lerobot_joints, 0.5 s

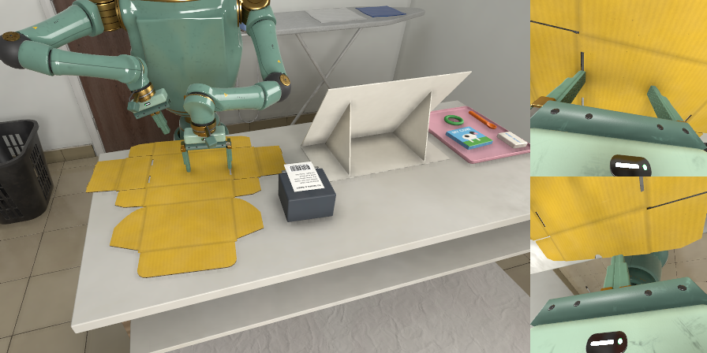R joints 95 41 -106 132 -130 72 -105, 356 -77 836, 3 31 -95, 0 -95 -31, 0. L joints 63 12 -58 86 97 -131 105, 515 58 795, 0 0 -100, 1 -100 0, 110. Torso joints 255. Base. Camera 1351 127 1400, -78 9 -62, 12 99 -1
{"right_j1.pos": 95.1, "right_j2.pos": 40.6, "right_j3.pos": -105.6, "right_j4.pos": 132.4, "right_j5.pos": -130.2, "right_j6.pos": 72.0, "right_j7.pos": -104.7, "right_grip.pos": 0, "left_j1.pos": 62.6, "left_j2.pos": 12.3, "left_j3.pos": -58.5, "left_j4.pos": 85.5, "left_j5.pos": 97.0, "left_j6.pos": -131.2, "left_j7.pos": 105.2, "left_grip.pos": 100, "t1.pos": 255.2, "forward.pos": 0.0, "left.pos": 0.0, "turn_left.pos": 0.0}

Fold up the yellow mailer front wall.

{"right_j1.pos": 89.4, "right_j2.pos": 52.7, "right_j3.pos": -105.4, "right_j4.pos": 136.1, "right_j5.pos": -130.4, "right_j6.pos": 59.0, "right_j7.pos": -109.9, "right_grip.pos": 0, "left_j1.pos": 61.9, "left_j2.pos": 12.0, "left_j3.pos": -58.3, "left_j4.pos": 84.6, "left_j5.pos": 95.7, "left_j6.pos": -130.3, "left_j7.pos": 103.8, "left_grip.pos": 100, "t1.pos": 254.8, "forward.pos": 0.0, "left.pos": 0.2, "turn_left.pos": 0.0}
